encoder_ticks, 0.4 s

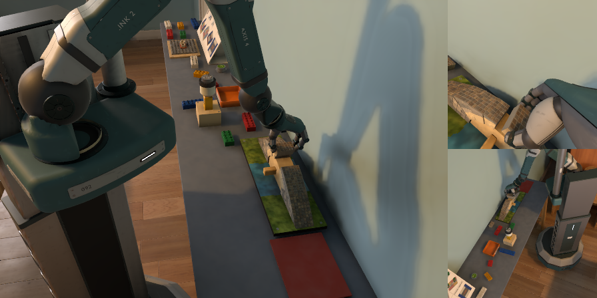R joints -72 44 119 -21 14, 204 506 934, -12 8 -99, 49 87 1, 44, tips 15 15 124, 21 74 126, 4 75 126. Torso joints 761. Base. Camera 666 -182 1565, -56 55 -62, 69 72 1
1233,2545,3399,1813,2204,44,15,15,124,21,74,126,4,75,126,761,0,0,2048

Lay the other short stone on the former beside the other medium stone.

1248,2588,3373,1797,2225,30,16,36,121,20,62,123,4,67,124,761,0,0,2048
